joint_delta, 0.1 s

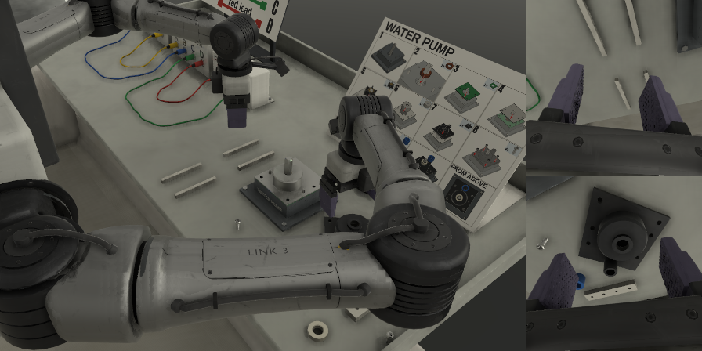R joints 90 37 -95 95 90 -85 -22, 558 -178 92, 0 0 -100, 98 -18 0, 88. L joints 90 35 -90 102 90 -90 37, 520 138 126, 0 1 -100, -50 -87 0, 61. Torso joints 578. Base. Camera 31 -610 687, 47 62 -64, 80 -59 1

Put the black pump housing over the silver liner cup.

R495515500495496502489500
